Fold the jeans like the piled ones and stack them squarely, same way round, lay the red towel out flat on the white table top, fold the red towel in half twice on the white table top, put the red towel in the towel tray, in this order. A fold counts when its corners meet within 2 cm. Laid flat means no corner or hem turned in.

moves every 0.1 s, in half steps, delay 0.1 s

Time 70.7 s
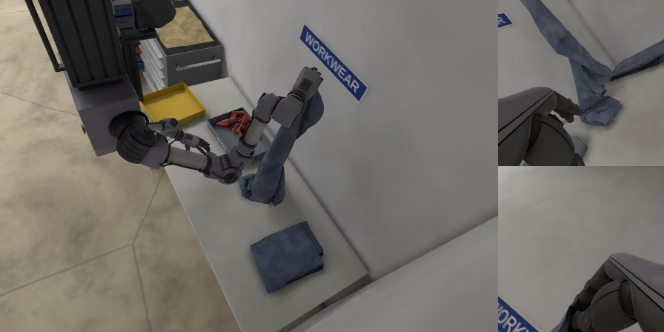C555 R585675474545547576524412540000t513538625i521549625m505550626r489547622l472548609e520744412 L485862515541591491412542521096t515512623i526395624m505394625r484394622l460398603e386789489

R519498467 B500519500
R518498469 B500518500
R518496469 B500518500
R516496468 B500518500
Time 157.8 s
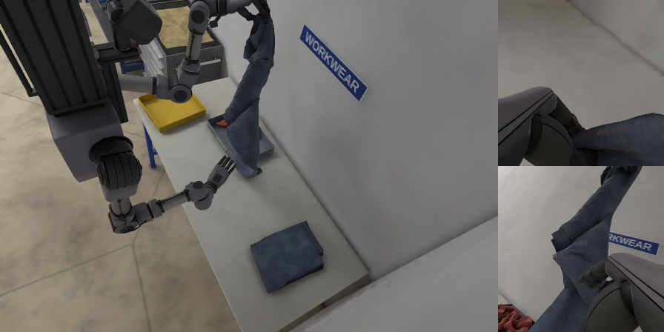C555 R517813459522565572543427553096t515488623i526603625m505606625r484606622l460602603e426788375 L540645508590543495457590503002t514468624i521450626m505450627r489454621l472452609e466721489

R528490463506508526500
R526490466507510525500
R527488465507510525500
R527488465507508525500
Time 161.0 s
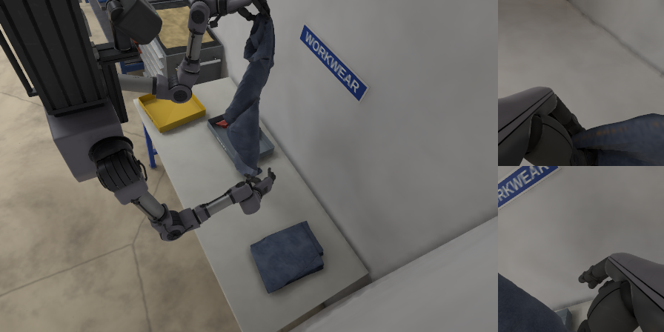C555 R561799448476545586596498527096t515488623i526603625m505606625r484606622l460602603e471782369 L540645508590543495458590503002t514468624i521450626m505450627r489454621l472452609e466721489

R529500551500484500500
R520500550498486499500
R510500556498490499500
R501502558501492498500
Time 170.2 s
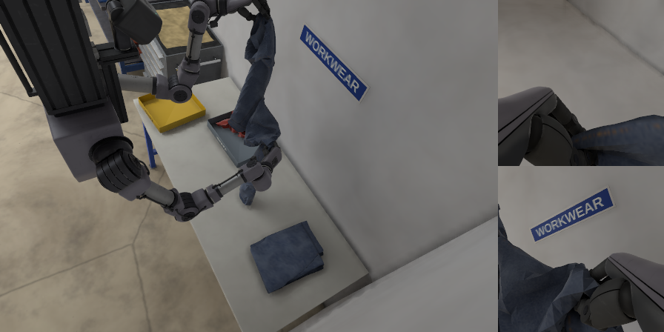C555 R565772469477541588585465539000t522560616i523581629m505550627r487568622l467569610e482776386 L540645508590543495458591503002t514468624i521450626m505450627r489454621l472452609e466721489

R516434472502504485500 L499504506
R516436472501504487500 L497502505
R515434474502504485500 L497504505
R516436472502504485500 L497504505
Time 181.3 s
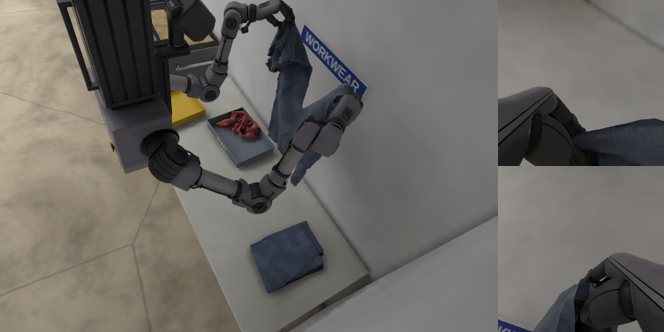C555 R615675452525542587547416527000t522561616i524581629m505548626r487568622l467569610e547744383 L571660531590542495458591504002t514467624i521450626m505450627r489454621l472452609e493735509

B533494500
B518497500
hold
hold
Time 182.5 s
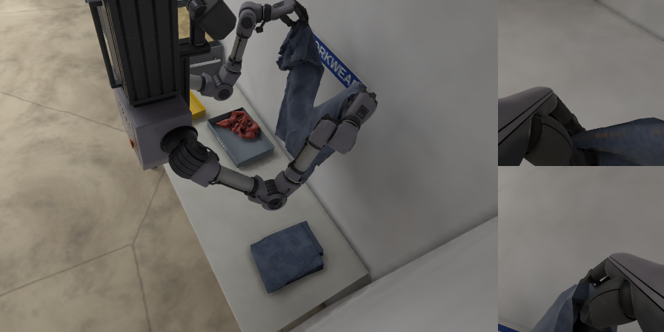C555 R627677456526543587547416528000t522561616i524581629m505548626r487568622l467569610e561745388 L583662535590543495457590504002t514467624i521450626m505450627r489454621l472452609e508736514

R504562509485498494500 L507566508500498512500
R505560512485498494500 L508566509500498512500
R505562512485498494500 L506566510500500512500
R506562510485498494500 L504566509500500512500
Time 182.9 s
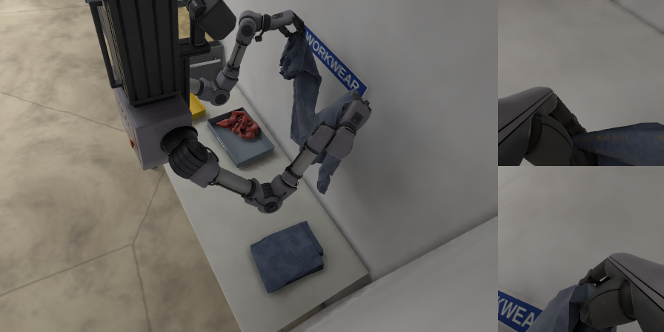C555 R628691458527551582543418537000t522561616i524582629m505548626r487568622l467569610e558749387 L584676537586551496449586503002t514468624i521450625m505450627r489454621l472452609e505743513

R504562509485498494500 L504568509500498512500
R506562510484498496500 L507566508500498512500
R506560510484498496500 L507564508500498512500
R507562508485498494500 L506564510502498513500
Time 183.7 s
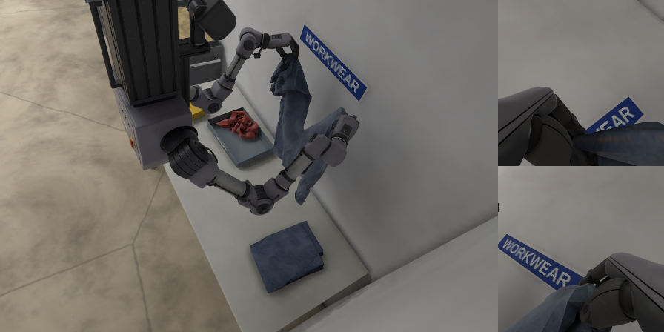C555 R630718462530565570535424556000t522561616i524582629m505548626r487568622l467569610e552758389 L586705541576565497435576503002t514468624i521450625m505450627r489454621l472452609e497754510

R503560506484498496500 L505566507500498512500
R497560505485500498500 L498566503502500513500
R484556496487500502500 L482562495502500513500
R473552487489502503500 L469558489500500512500
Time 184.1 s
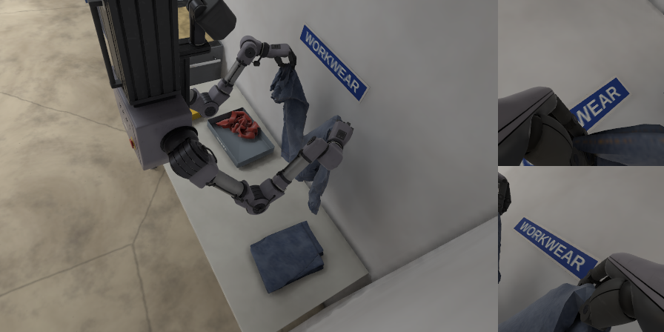C555 R630732463531571563533430564000t522561616i524582629m505547626r487568622l467569610e549762391 L586720542570572498429570503002t514468624i521450625m505450627r489454621l472452609e494759509

R469550482490502506500 L466558487499500513500
R468550484489502507500 L466558490499500513500
R470550483487502507500 L467556488500500512500
R470550483488502505500 L468556487500500512500
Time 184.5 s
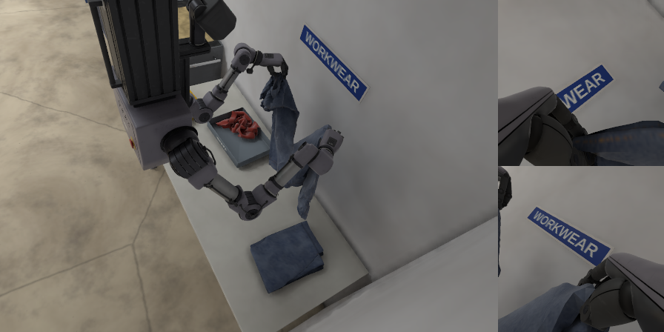C555 R623743460529577556536436568000t522561616i524582629m505547626r487568622l467569610e542768387 L578733540563577498423563503002t514468624i521451625m505450627r489454621l472452609e488766505

R469550482490502506500 L468554487500500512500
R463548479491502504500 L462552486500500512500
R456544475493504505500 L454546481501502510500
R451538472494504503500 L448542478500502509500
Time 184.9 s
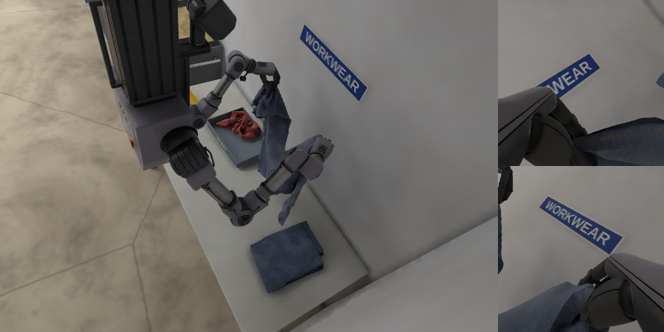C555 R614756455527582550540443572000t522561616i524582629m505547626r487568622l467569610e533774381 L569746536557582499418557503002t514468624i521451625m505450627r489454621l472452609e479774499

R450536474495502504500 L450538479501502507500
R449538473495502504500 L448540478501502507500
R451538472495504504500 L448536478501504507500
R451536472494504503500 L448536478501504507500
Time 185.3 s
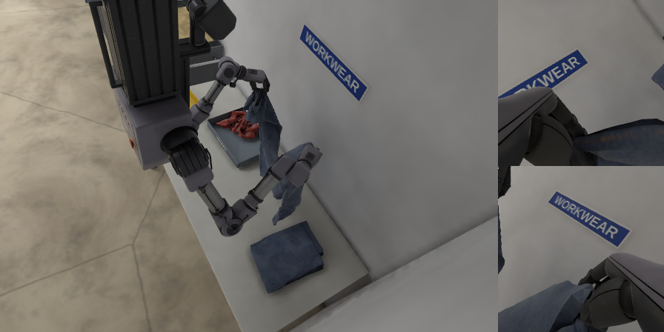C555 R605763450527584547543446573000t522561616i524582629m505547626r487568622l467569610e525778374 L559753532553584498416553504002t514468624i521451625m505450627r489454621l472452609e473778494

R451536472494502503500 L448536478501502507500
R459530479496502502500 L458530481
R479516488 L478516490
hold
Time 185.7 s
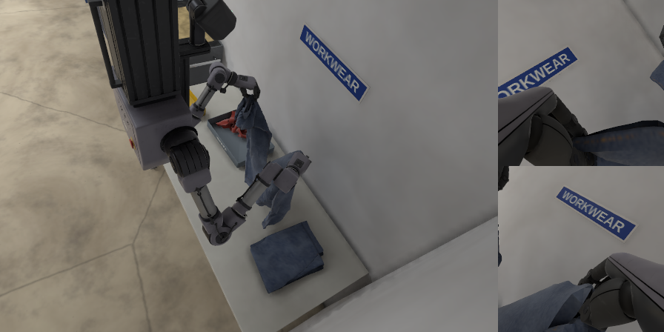C555 R596770445526586543545449573000t522561616i524582629m505548626r487568622l467569610e515780366 L549760528550586498414550506002t514468624i521451625m505450627r489454621l472452609e464783489

hold
hold
B497500500
B488500500
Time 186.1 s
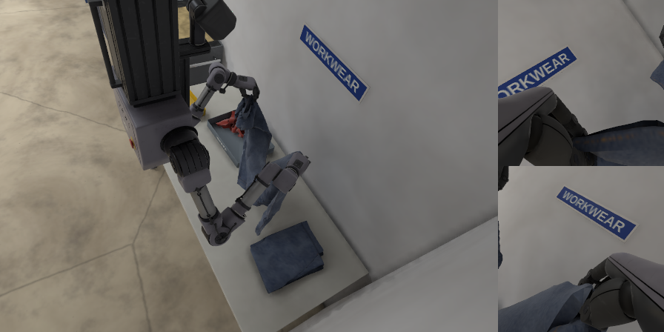C555 R596770445526586543545449573000t522561616i524582629m505547626r487568622l467569610e514780366 L550760528550586498414550506002t514468624i521451625m505450627r489454621l472452609e463783489

B475500500
B460500500
B449500500
B442500500
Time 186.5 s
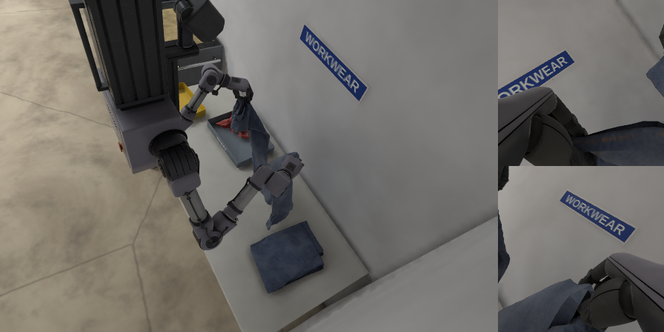C555 R585770439526586543545449573000t522561616i524582629m505548626r487568622l467569610e506780361 L539760522550586498414550506002t514468624i521451625m505450627r489454621l472452609e455783484

B439500500
B438500500
B444500500
B454500500
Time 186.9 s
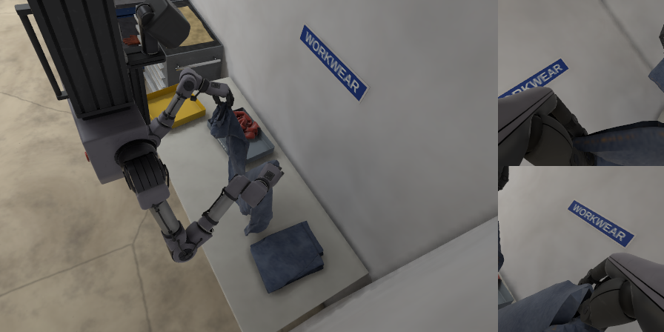C555 R562770426526586543545450574000t522561616i524582629m505547626r487568622l467569610e484780349 L516760510550587498414550506002t514468624i521451625m505450627r489454621l472452609e433783472

B465500500
B478500500
hold
hold
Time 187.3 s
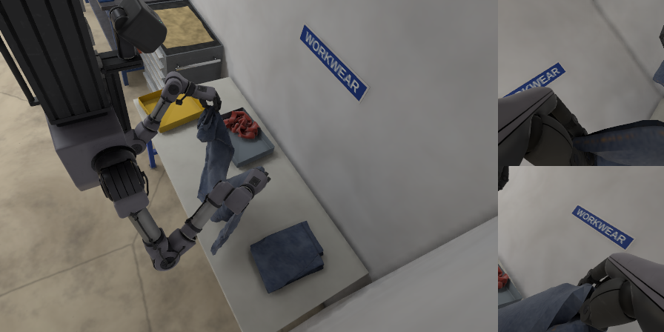C555 R551771420526586543545449573000t522561616i524582629m505547626r487568622l467569610e470780341 L505761503550586498414550506002t514468624i521451625m505450627r489454621l472452609e419783464

hold
hold
hold
hold
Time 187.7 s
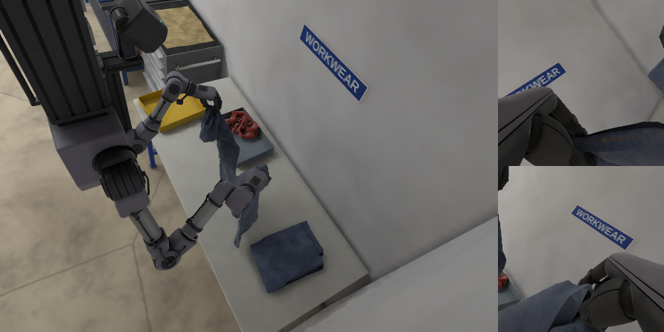C555 R552770420526586543545449573000t522561616i524582629m505548626r487568622l467569610e470780341 L506760504550586498414550506002t514468624i521451625m505450627r489454621l472452609e419783464

L500496500
R498504499 L498502499
R491524495496500502500 L490524497501502503500
R483546493493500505500 L482550495501504507500
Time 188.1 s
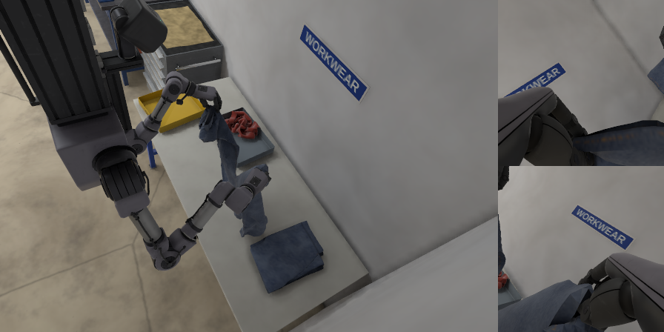C555 R551771420526586543545450574000t522561616i524582629m505547626r487568622l467569610e469780341 L505761504550586498414550506002t514468624i521451625m505450627r489454621l472452609e419783464

R480556491493500505500 L479560493501506510500
R478558490493500505500 L479562493501506510500
R478556490493500505500 L479562493501504510500
R478556490491500504500 L476564493501504510500
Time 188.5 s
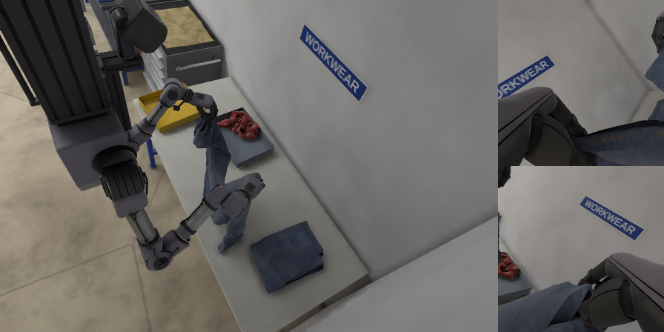C555 R547783418523589538547455576000t522561616i524582629m505547626r487568622l467569610e463782341 L501774502544590496411544510002t514468624i521451625m505450627r489454621l472452609e411786463

R480556491490500506500 L478560494501504510500
R480556491492500507500 L479560493501504510500
R480558491492500507500 L479562493501506510500
R479558488491500504500 L478564490500506512500
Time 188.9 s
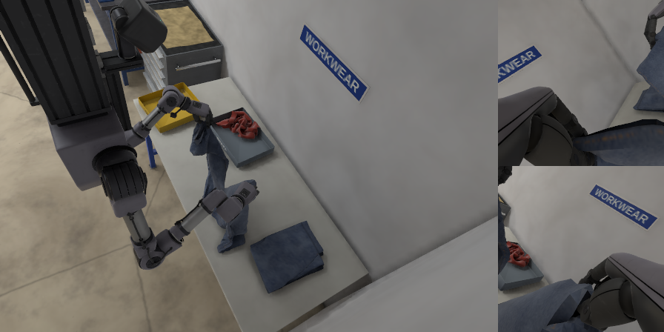C555 R542796416519592533548462579000t522561616i524582629m505547626r487568622l467569610e456784343 L496787500538592496408538513002t514468624i521451625m505451627r489454621l472452609e403787461

R481558489491500504500 L479562493500504512500
R483558490493500505500 L480562491501504510500
R481558489493500505500 L478562490502504508500
R478558490494500503500 L477564487
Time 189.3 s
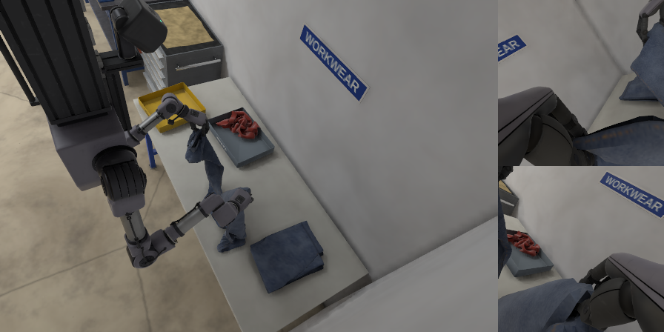C555 R538809414516595527550468581000t522561616i524582629m505547626r487568622l467569610e449785344 L491801499531595495406531516002t514468624i521451625m505451627r489454621l472452609e396788459

R479558488 L479560488502502505500
R481558489496500502500 L481562489
R481558489495500504500 L481562489502502505500
R481556489496500502500 L479562488502502505500
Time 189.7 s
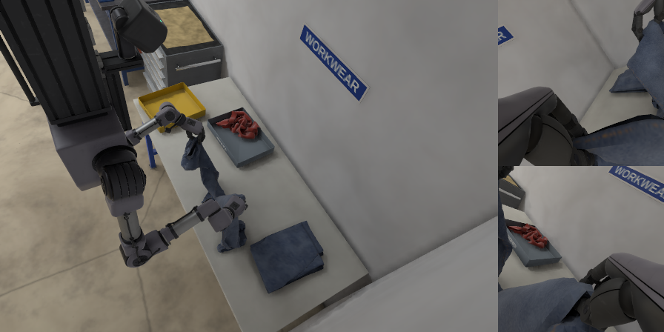C555 R534821411514596524550472582000t522561616i524582629m505547626r487568622l467569610e443786345 L486815496527596496406528518002t514468624i521451625m505451627r489454621l472452609e390788456

R481558489496502502500 L481562489502500505500
R478560490495500502500 L479562488502500505500
R478558490495500502500 L481562489502502505500
R479558488496500502500 L481562489500502504500
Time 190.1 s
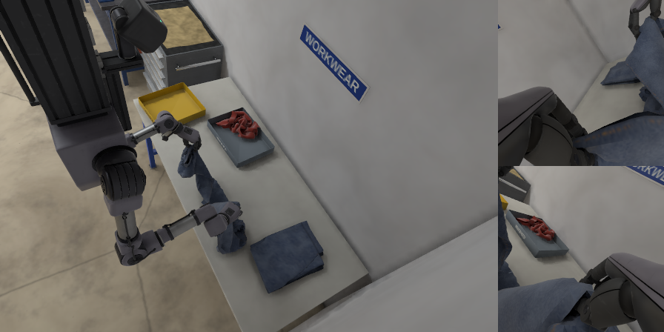C555 R529835409513597521551476583000t522561616i524582629m505547626r487568622l467569610e438786346 L482830494523597496405524519002t514468624i521451625m505451627r489454621l472452609e384788453

R481560489495500504500 L481564489502502505500
R482560492495500504500 L482564487502502505500
R488558493495500502500 L489564491502500505500
R491558495495500502500 L491566495502500505500
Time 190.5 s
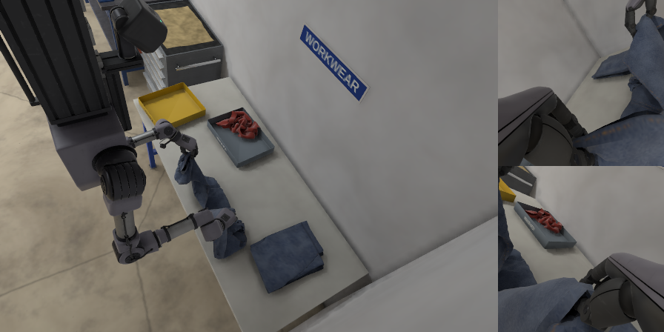C555 R525847407510598518551479583000t522561616i524582629m505547626r487568622l467569610e436786347 L478842491520598496404521520002t514468624i521451625m505451627r489454621l472452609e383788453

R495558497494500503500 L495566497502500505500
R495560497495500504500 L495566497501500507500
R495560497494500503500 L495564497501500507500
R495554497 L495560497502500505500
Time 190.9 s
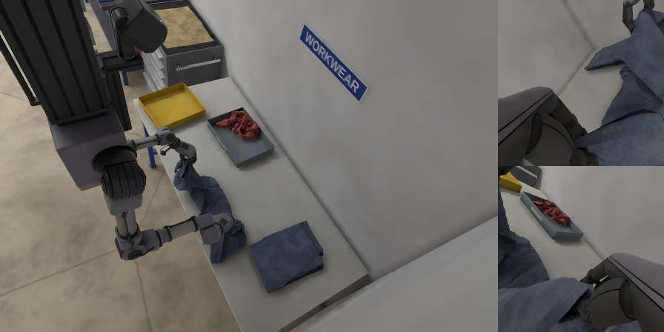C555 R524859406508599515552483584000t522561616i524582629m505547626r487568622l467569610e438787351 L477856491516599497404516520002t514468624i521451625m505451627r489455621l472452609e384788454

R496532500497500501500 L496536500502500504500
hold
hold
hold
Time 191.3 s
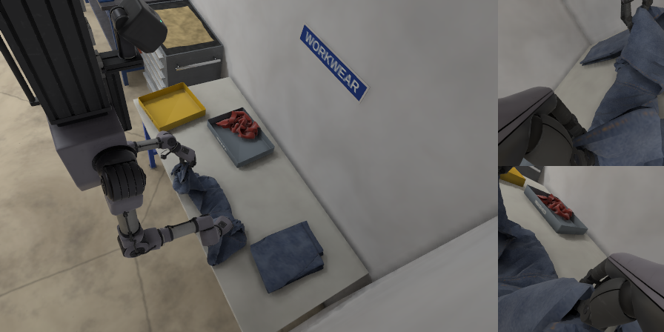C555 R523865406508599513552485584000t522561616i524582629m505547626r487568622l467569610e439788353 L476862491514599498403514521002t514468624i521451625m505451627r489455621l472452609e386788455

E500502
E500518
L500500500 E500543
E500564
E500567
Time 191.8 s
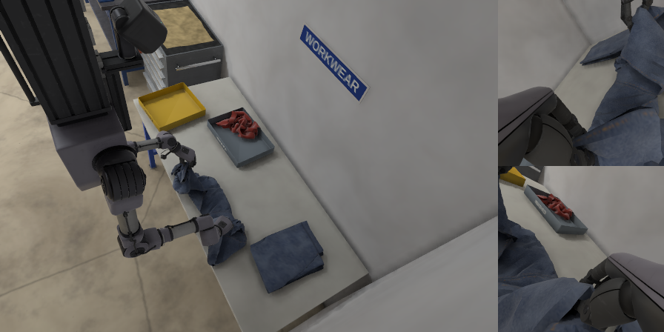C555 R523865406508599513552485584000t522561616i524582629m505547626r487568622l467569610e439788353 L476862491514599498403514521002t514468624i521451625m505451627r489455621l472452609e386788455

E500548
hold
hold
hold
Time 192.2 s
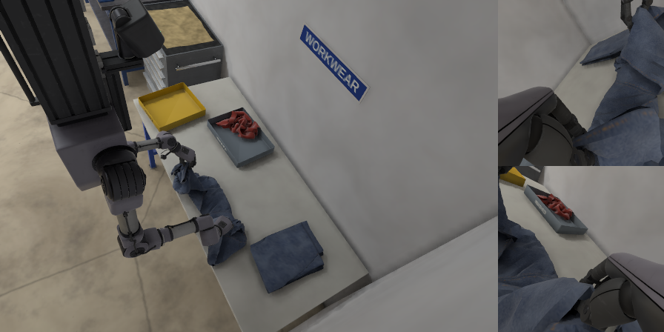C555 R523865406508599513552485584000t522561616i524582629m505547626r487568622l467569610e439788353 L476862490514599498403514521002t514468624i521451625m505451627r489455621l472452609e386788455

hold
hold
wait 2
R505468503 L505468503499500497500
R509438505503500499500 L509436505
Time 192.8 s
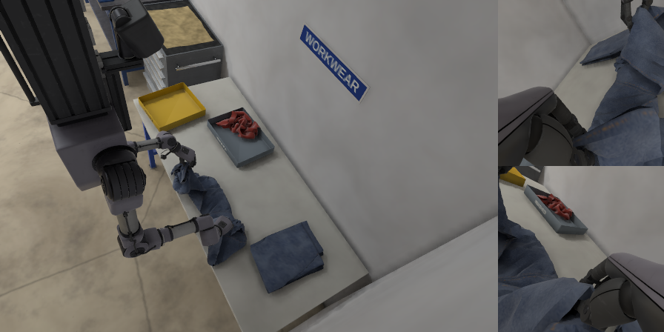C555 R523865406507599513552485584000t522561616i524582629m505547626r487568622l467569610e439788353 L476862491514599498403514521002t514468624i521451625m505451627r489455621l472452609e386788455

R513424505506500497500 L512420507498502495500
R513426505506500497500 L512422507498502495500
R513428505505500498500 L511424509498502495500
R513426505505500498500 L513422510498502495500
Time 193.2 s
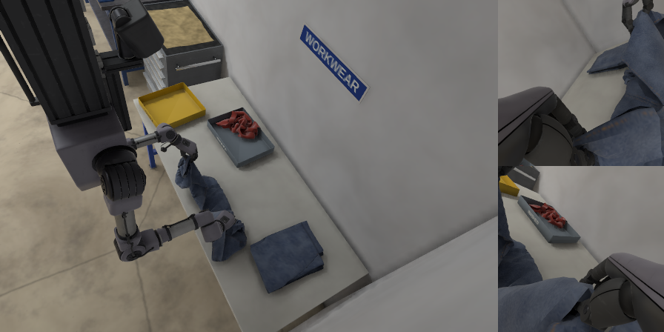C555 R526849407510598516551481584000t522561616i524582629m505547626r487568622l467569610e437787350 L478846492518598497404518521002t514468624i521451625m505451627r489455621l472452609e384788454

R513424505506500497500 L513420510498502495500
R512426507 L513422510498502495500
R513426505504500498500 L511422509498502495500
R513426505506500497500 L513424510498502496500
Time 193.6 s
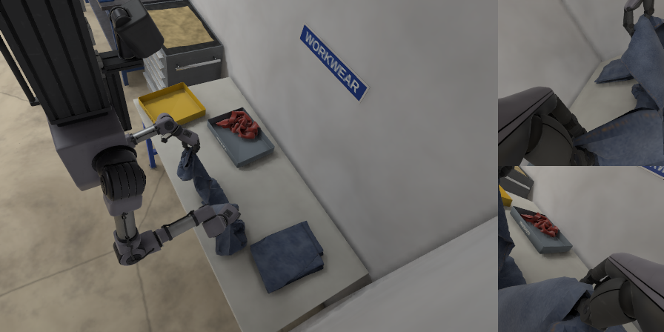C555 R528834408511597519551478583000t522561616i524582629m505547626r487568622l467569610e438786346 L481830494522597496405523522002t515468624i521451625m505451627r489455621l472452609e384788455

R515426506506500497500 L516422512498502495500
R522428510506500497500 L523424513498500492500
R526430515509500496500 L526426515498498492500
R529434514509500496500 L530430517498498492500
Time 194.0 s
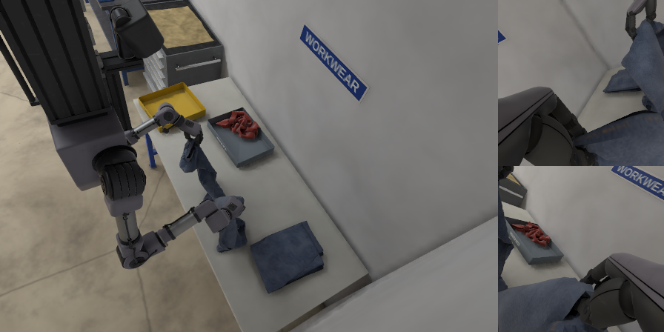C555 R532819410514596524550472582000t522561616i524582629m505547626r487568622l467569610e441785343 L485814496527596494406527522002t515468624i521451625m505451627r489455621l472452609e387788458

R531432515507500495500 L531430518498498492500
R532430516507500495500 L531428518499498490500
R531432518509500496500 L531430515498496492500
R531432518509500496500 L531428515499496490500
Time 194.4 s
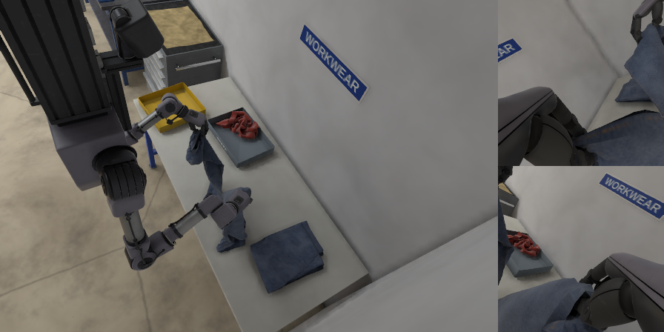C555 R539803414518594530549465580000t522561616i524582629m505547626r487568622l467569610e451785342 L492797500534594494408534520002t514468624i521451625m505451627r489455621l472452609e395788464

R531430518509500496500 L532428516499498490500
R531430515507500495500 L531428518499498490500
R532432516507500495500 L531428518498498492500
R531432518507500495500 L530428517498496492500
